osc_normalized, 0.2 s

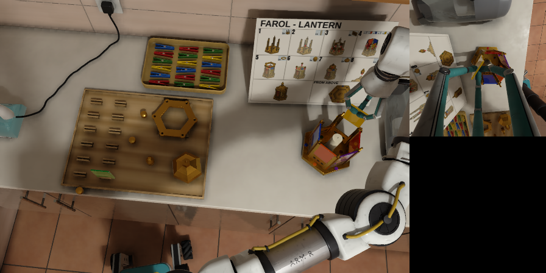R 422 -761 1113, -4 -6 -100, -63 77 -2, 0, tips 0 -7 199, 4 5 198, -4 4 199. Base. Camera 63 -264 2041, 36 -6 -93, -16 -99 0

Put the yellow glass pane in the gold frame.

[-0.006, -0.004, -0.019, 0.013, -0.015, 0.000, 0.91, 0.000, 0.000, 0.000, 0.000, 0.000, 0.000, 0.000, 0.000, 0.000, 0.000, 0.000, 0.000]
